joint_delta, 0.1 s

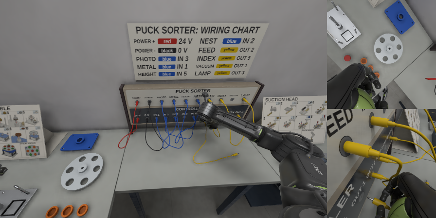R joints 53 59 -56 102 35 -98 149, 533 -416 129, 55 6 -83, -22 -95 -21, 0, tips 18 35 106, 19 56 108, 7 45 63, -10 43 55, -22 42 51. L joints 62 90 -37 117 119 -89 105, 349 297 328, -5 -87 -49, -37 -44 82, 14, tips 17 -26 107, 17 -67 107, 6 -44 74, -10 -40 66, -21 -39 60. Torso joints 474. Base. Head -17 36. Camera 106 -25 608, 77 -24 -59, -29 -96 0

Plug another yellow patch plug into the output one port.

R504489499486492495505499t501508496i502491495m500501499r500500501l500500499 L500501500500501501500499t500500500i500500500m500500500l500500500 B500500500
